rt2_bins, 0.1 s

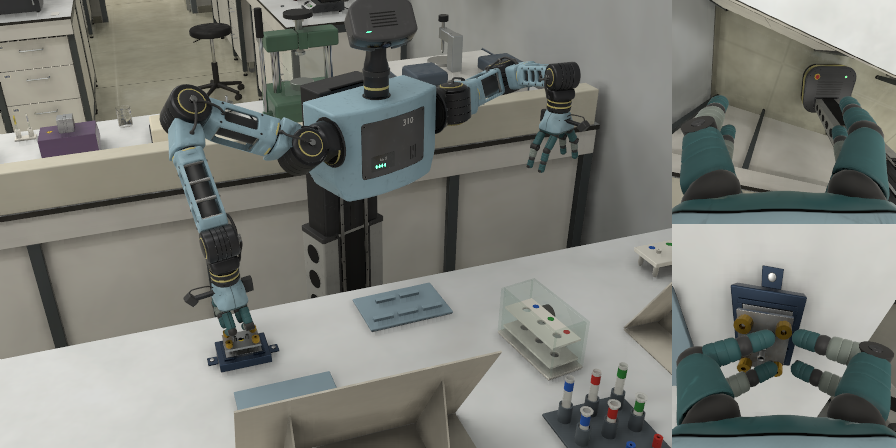R 204 -519 51, 1 4 -100, -98 19 0, 14, tips 19 -15 109, 19 15 109, -19 15 109, -19 -15 109. L 278 402 211, 0 0 -100, 0 -100 0, 112, tips 19 66 131, 19 -66 131, -19 -66 131, -19 66 131. Base. Camera 1361 -1053 988, -72 50 -48, 59 81 -4

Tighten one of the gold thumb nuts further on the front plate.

0 128 128 128 128 128 128 223 128 128 128 128 128 128 128 128 128 128 128 128 128 128 128 128 128 128 0 128 128 128 128 128 128 128 128 128 128 128 128 128 128 128
